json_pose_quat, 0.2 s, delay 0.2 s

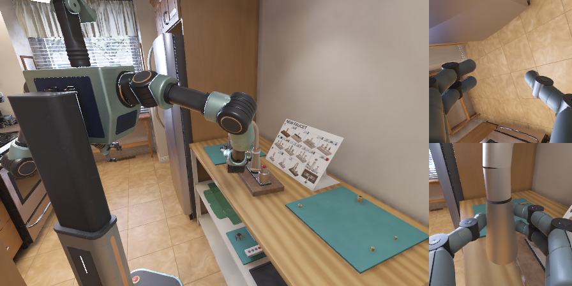R 419 -452 1079, 96 26 -5, 26 -97 2, 29, tips 0 -24 145, 12 21 146, -12 23 146. L 432 302 968, 67 2 -74, -74 -8 -67, 60, tips 0 39 145, 12 -38 146, -12 -38 146. Base. Camera -566 -646 1498, 89 26 -37, 26 -96 -5
{"right": {"position": [0.419, -0.452, 1.079], "rotation": [0.083, -0.718, -0.102, -0.683], "gripper": 0.029, "thumb": [0.000, -0.024, 0.145], "index": [0.012, 0.021, 0.146], "middle": [-0.012, 0.023, 0.146]}, "left": {"position": [0.432, 0.302, 0.968], "rotation": [0.251, -0.689, 0.629, -0.259], "gripper": 0.060, "thumb": [0.000, 0.039, 0.145], "index": [0.012, -0.038, 0.146], "middle": [-0.012, -0.038, 0.146]}, "base": [0.000, 0.000, 0.000]}

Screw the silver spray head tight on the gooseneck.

{"right": {"position": [0.421, -0.455, 1.079], "rotation": [0.187, -0.695, -0.215, -0.660], "gripper": 0.014, "thumb": [0.000, -0.001, 0.136], "index": [0.012, 0.003, 0.140], "middle": [-0.012, 0.006, 0.140]}, "left": {"thumb": [0.000, 0.040, 0.145]}}
